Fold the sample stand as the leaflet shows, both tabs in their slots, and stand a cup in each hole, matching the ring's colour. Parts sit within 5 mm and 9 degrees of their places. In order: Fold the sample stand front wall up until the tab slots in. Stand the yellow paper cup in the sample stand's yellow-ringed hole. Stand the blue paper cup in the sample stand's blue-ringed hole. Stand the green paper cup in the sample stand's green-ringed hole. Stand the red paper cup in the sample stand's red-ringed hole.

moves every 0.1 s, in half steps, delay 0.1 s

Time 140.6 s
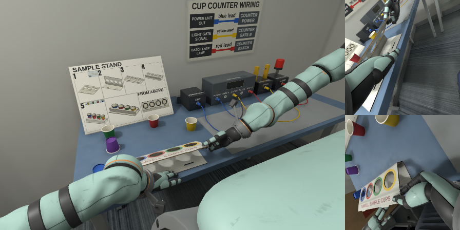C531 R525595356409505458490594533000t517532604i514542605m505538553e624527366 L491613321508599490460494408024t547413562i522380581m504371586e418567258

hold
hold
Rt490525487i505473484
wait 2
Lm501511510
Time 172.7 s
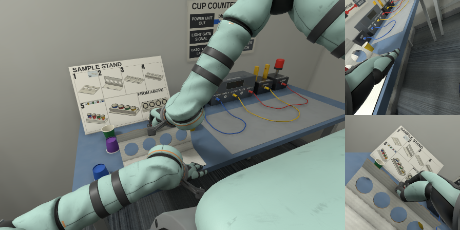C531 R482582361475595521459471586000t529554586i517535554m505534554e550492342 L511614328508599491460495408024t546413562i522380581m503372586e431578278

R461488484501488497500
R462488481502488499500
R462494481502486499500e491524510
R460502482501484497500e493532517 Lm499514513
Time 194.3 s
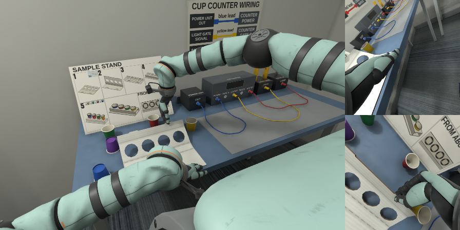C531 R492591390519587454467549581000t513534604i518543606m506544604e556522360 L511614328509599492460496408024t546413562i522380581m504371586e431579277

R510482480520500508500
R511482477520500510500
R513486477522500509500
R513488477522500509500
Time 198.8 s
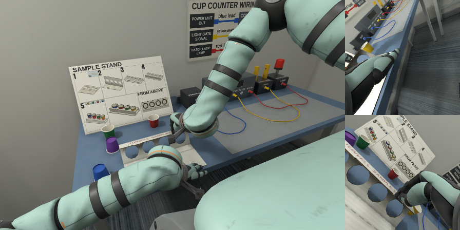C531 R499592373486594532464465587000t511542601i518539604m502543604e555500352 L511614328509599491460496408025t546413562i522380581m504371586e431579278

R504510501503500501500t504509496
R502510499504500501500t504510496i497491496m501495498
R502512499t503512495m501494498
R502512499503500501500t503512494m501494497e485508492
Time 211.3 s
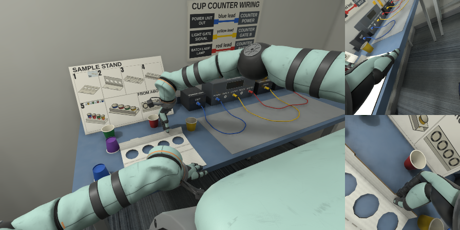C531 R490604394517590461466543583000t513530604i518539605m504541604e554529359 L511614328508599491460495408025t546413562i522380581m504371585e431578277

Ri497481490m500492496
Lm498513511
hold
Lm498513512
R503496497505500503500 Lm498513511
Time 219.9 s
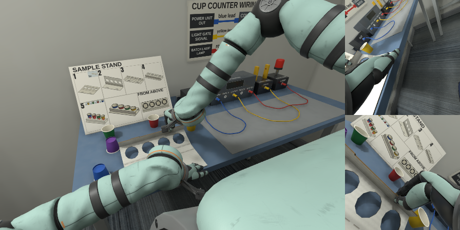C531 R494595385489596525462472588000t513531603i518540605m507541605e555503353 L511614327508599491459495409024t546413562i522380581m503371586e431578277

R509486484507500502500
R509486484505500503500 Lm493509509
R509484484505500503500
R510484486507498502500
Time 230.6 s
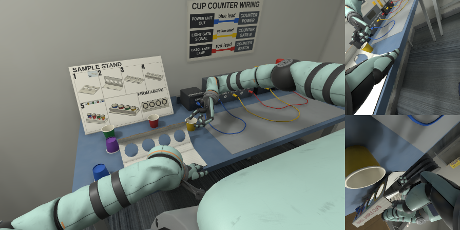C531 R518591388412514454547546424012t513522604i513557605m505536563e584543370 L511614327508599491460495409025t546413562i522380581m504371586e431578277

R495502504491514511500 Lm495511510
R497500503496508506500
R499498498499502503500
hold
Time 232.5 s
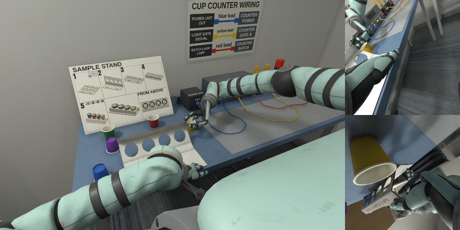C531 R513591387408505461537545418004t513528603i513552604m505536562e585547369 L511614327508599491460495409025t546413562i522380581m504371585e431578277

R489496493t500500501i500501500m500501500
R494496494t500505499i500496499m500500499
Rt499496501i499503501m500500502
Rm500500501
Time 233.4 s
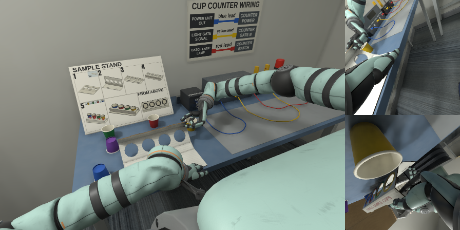C531 R510591386408505462536544418005t512527604i513552605m505537562e585547369 L511614327508599491460495409025t546413562i522380581m504371585e431578277

Rt500505500i500496500
Rt500504500i500496500
Rt500504500i500496500
Rt500504500i500495500
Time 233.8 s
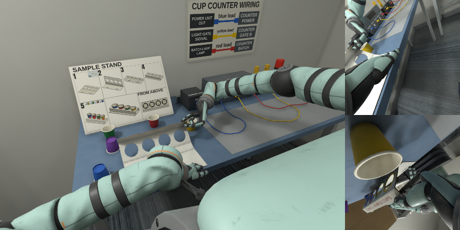C531 R510591386408505462536544418000t512533605i513547605m505537562e585547369 L511614327508599491460495409024t546413562i522380581m504371586e431578277

Rt501505498i501495498
Rt502515493i503485493m500500498
R499498498t503524488i505477487m500500497
Rt503525487i504476486
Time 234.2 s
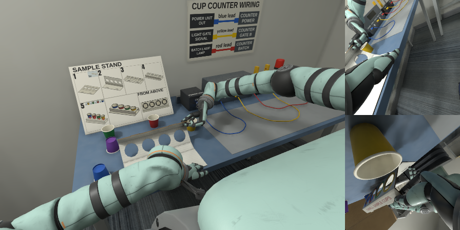C531 R510591386408505462536544418000t513534604i514545605m505537562e585547369 L511614327508599491460495409024t546413562i522380581m504371586e431578277

Rm500500497
Rt503525487 Lm495510510
Ri504477487m500500497
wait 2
Rm500500498
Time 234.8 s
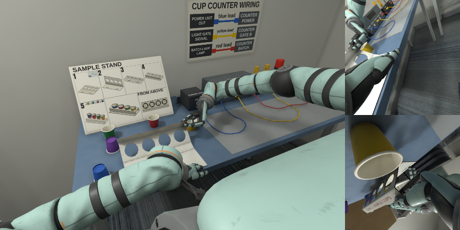C531 R510591386408505462536544418000t513535604i514544605m505537556e585547369 L511614327508599491460495409025t546413562i522380581m504371585e431578277

hold
R502498499 Lm496510510
Rm500500498
hold
Lm496510509
hold
R502498499503500503500
R501498497508498506500 Lm496511510
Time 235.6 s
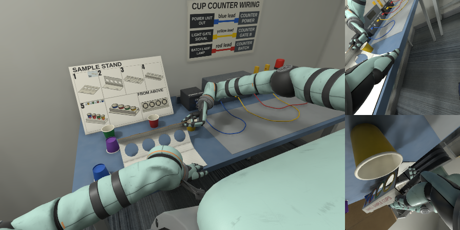C531 R510591386408505462536544418000t513535604i514544605m506537553e585547369 L511614327508599491460495409025t546413562i522380581m504371585e431578277

R503498495515498508500
R502498493521498512500
R504500492524496515500
R504502492525496517500
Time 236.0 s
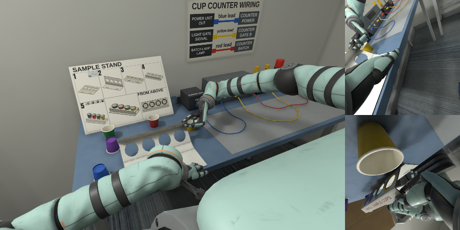C531 R510591385408503461534555424000t513535604i514544605m506537553e588545370 L511614328508599491460495409024t546413562i522380581m504371585e431578277

R504500494526498514500e525488504 Lm496511511
R504500494526498514500
R504500492524496515500
R504500492524496515500
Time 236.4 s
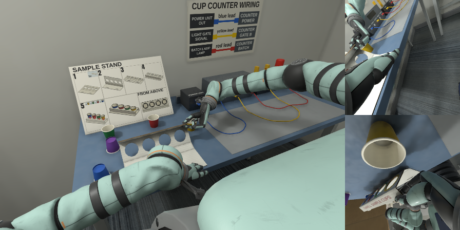C531 R511592384409501460529571436000t513535604i514544605m506537553e595543371 L511614328508599491460495409025t546413562i522380581m504371585e431578277

R504500492526496514500
R503502495526496514500
R503504497526494514500 Lm496511510
R503504495525494513500t504525487m500501499
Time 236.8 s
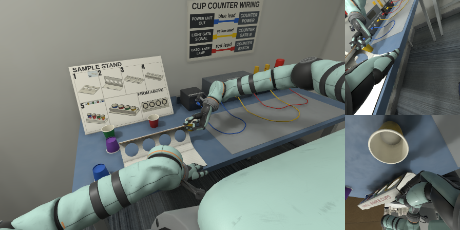C531 R511592383410498457522585452000t513535604i514544605m506537553e600542371 L511614327508599491460495409025t546413562i522380581m504371586e431578277

R503504495525496513500
R503504495528496514500
R503504495528494514500e515496499
R503504495525494513500
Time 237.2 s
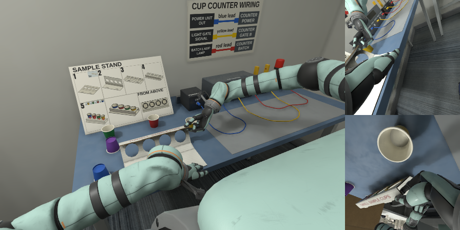C531 R512594382412499452513595473000t513535604i514544605m506538552e605543370 L511614328508599491460495409024t546413562i522380581m504371585e431578277

R503504495525494513500
R501502496525494513500
R501502496525494513500
R499504498527496512500
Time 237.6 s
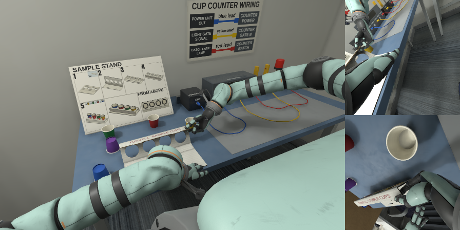C531 R512595381414500448504600493000t513535604i514544605m506538552e608542370 L511614328508599491460495409025t546413562i522380581m503371585e431578277

R500504500527496510500 Lm496511511
R499504498527494510500
R499504498528494509500
R500502500528494509500
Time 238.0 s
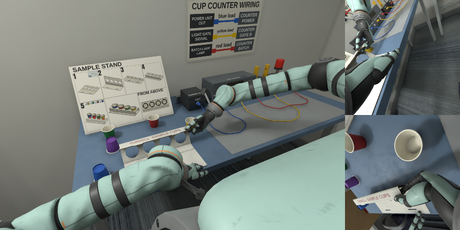C531 R512596381416504445496599514000t514535604i514544605m506538552e611543369 L511614327508599491460495409025t546413562i522380581m503371585e431578277

R500502500527494510500 Lm496511510
R499504498527494510500
R499506498527494510500
R499506498527494510500 Lm497511510
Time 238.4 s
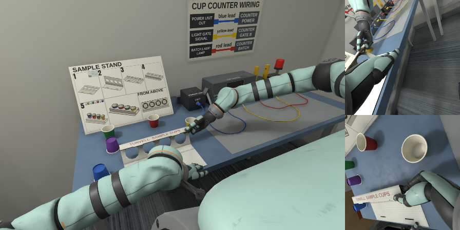C531 R512597381418510443488593534000t517535604i514544605m506538552e614543369 L511614327508599491460495409025t546413562i522380581m503371586e431578277

R499504498524496509500t498524487
R499504498519496506500
R499504498512496504500t496524488
hold
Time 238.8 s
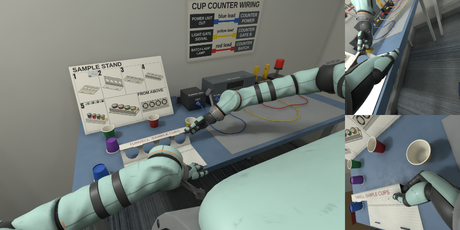C531 R512598381419515443481584550000t519536604i514544605m506538552e616544368 L511614328508599491460495409024t546413562i522380581m503371585e431578277

Rt494523488 Lm497511511
hold
hold
R499500498492500496500t493523488i505477487
R499500498485502494500
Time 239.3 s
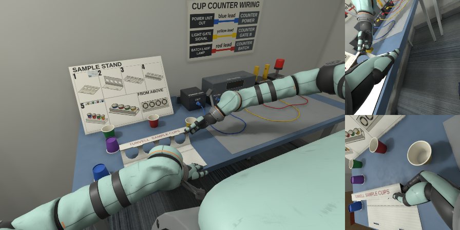C531 R512598381419515443479583552000t520536604i514544605m506538552e616545368 L511614327508599491460495409025t546413562i522380581m503371585e431578277

R499498498476504491500
R501496497469506489500t492523488
R502496499468506487500e483492506
R502496499466506486500
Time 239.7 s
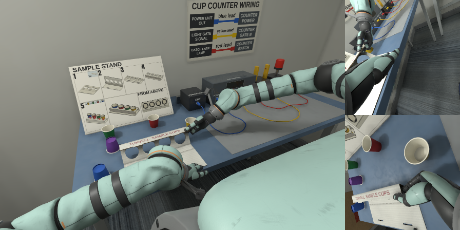C531 R512598381418511444486591538000t518536604i514544605m506538552e614544368 L511614328508599491460495409025t546413562i522380581m504371585e431578277

R502494499466506486500
R502494499466506488500
R501494502466506488500i505476486
R501492502468506487500
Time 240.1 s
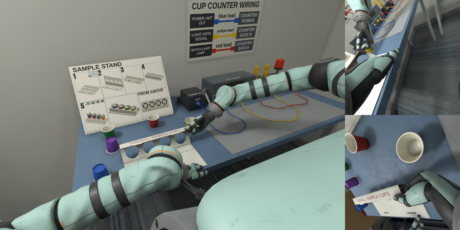C531 R512597381416505446496599514000t516535604i514544605m506538552e611543369 L511614328508599491460495409025t546413562i522380581m504371585e431578277

R501492502468506487500
R501492502468506487500
R500492500468506486500
R500490500470506485500t494524487 Lm497512511
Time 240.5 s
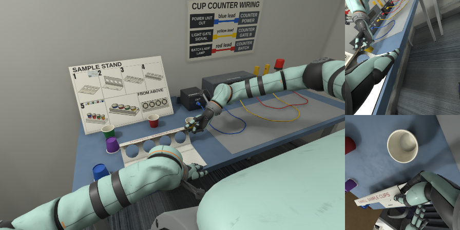C531 R512595382414500449506599490000t515535604i514544605m506538552e607543370 L511614328508599491460495409025t546413562i522380581m504371585e431578277

R500490500470506485500
R500490500470506485500
R500488500470504485500
R502488499470504485500e473492503
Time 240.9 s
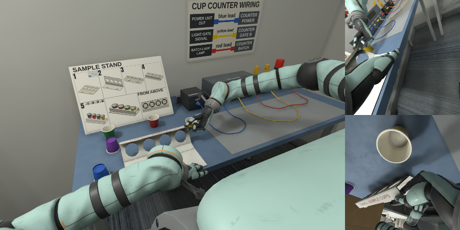C531 R512593382411498454516593466000t513535604i514544605m506538552e603542371 L511614328508599491460495409024t546413562i522380581m504371586e431578277

R500490500471506482500e475494502 Lm496512510
R500490500471506484500e477502501
R499490498477504489500
R499492498485504492500 Lm497513512
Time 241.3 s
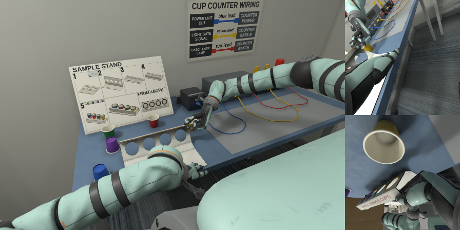C531 R512592383409499458525579445000t512535604i514545605m506538552e599541371 L511614328508599491460495409024t546413562i522380581m504371585e431578277

R499494498492502494500
R499496498
hold
hold
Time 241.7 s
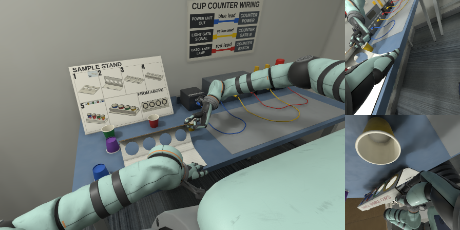C531 R512591383409500459528574438000t512536604i514545605m506538552e597541371 L511614328508599491460495409024t546413562i522380581m503371585e431578277

hold
Rt499523488i505475485 Lm497513512
R497498499
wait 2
Rt499518491i504481490 Lm497513512
Rt499506498i501493498
Rt500499500i500501500
Ri500501500
Rt500499500i500501500
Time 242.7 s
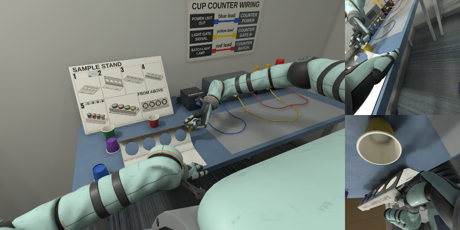C531 R512591383409500459527574439000t512534604i514546605m506538552e597541371 L511614328508599491460495408024t546413562i522380581m503372586e431578277

Rt500498500i500502500 Lm498513512
Rt500494500i500506500m500500501
Rt500492500i499506500m500500502
Rt500494500m500499506 Lm497512512
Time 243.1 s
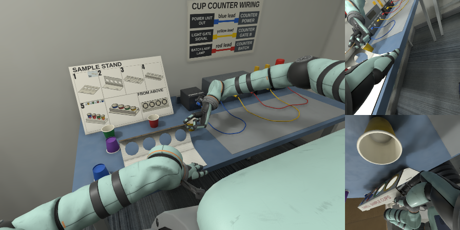C531 R512591383409500459527574439000t512531604i514548605m506538552e597541371 L511614328508599491460495408024t546413562i522380581m504371586e431578277

Rt500497500m500497505
Rm500499506
Rm500501503
Rm500501503
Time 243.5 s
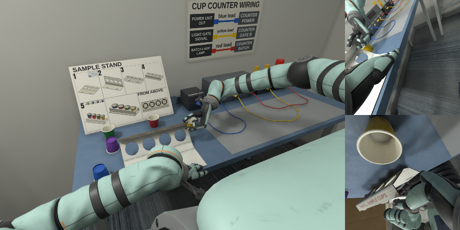C531 R512591383409500459527574439006t512525604i513553605m506536558e597541371 L511614328508599491460495408025t546413562i522380581m504371586e431578277

hold
Rm500500502
R501498497498500501500
R500498500493500498500
R499498503490502495500
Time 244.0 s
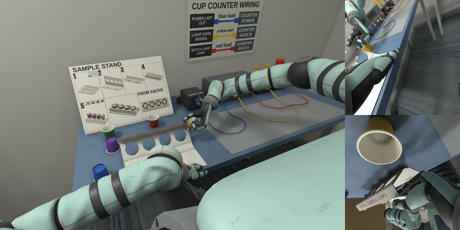C531 R512591382409500459527574438007t512525604i513553605m506537562e597542371 L511614328508599491460495408025t546413562i522380581m504371586e431578277

R499498504485502492500
R499498504478502492500
R497500505483502493500
R497504505488502496500
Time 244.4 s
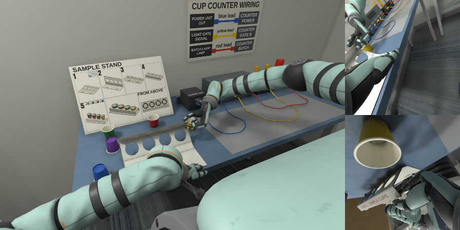C531 R512591384408499460530564430007t512525604i513553605m506537562e593544371 L511614328508599491460495408025t546413562i522380581m504371586e431578277

R498506507 Lm498512511
R498508507498500501500
R499506503501498502500
R499504503 Lm497511510
